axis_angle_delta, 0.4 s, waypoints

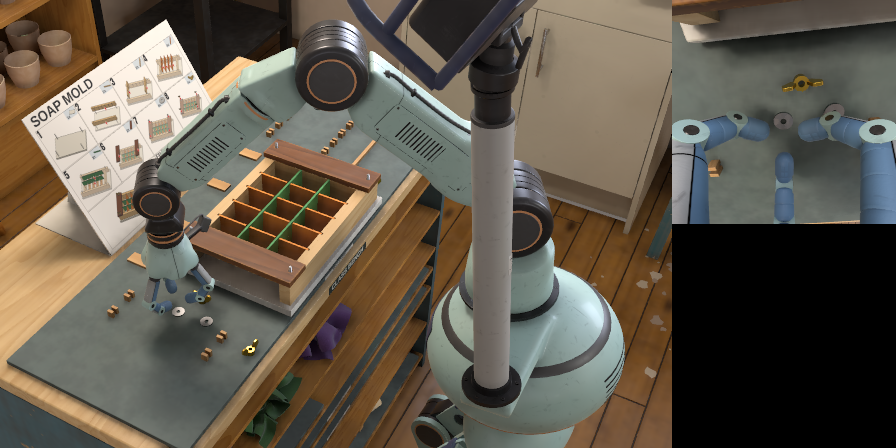R 462 258 42, -1 -1 -100, -81 58 0, 30, tips 0 -23 133, 20 11 133, -20 12 132. Base. Camera -285 1069 1168, 35 -66 -66, -88 -48 1

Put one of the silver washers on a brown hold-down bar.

position: 0.0 0.0 -3.3; rotation: 0.75 -0.58 0.33 0.2; gripper: 3.1; thumb: 0.0 0.0 0.0; index: 0.0 0.0 0.0; middle: 0.0 0.0 0.0
